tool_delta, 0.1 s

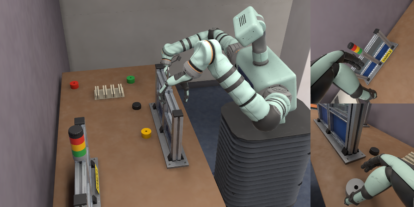R 66 1085 1706, 32 87 -38, -76 0 -64, 71, tips 12 -2 105, 17 81 106, 3 81 105. L 66 678 974, 1 100 -6, 100 0 4, 59, tips 10 -4 104, 18 -76 105, 4 -75 105. Base. Camera 1142, 0 58 81, 100 0 0

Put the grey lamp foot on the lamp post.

R493500513500500500499t500500500i500500500m500500500 L500500500500500500499t500501500i500501500m500500500 B500500500
